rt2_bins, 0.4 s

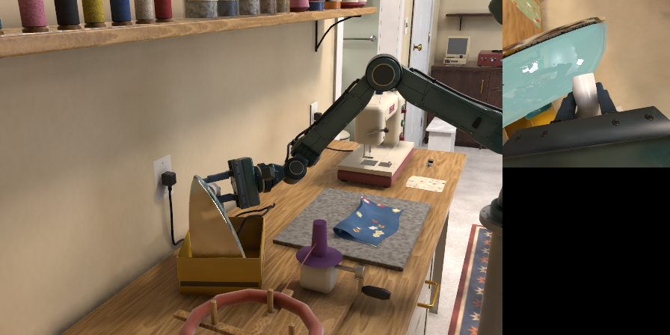R 641 322 211, 68 72 -9, 24 -11 96, 35. Camera 65 1157 608, 45 -83 -32, -88 -47 -3

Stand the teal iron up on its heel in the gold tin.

0 134 131 125 125 134 128 196
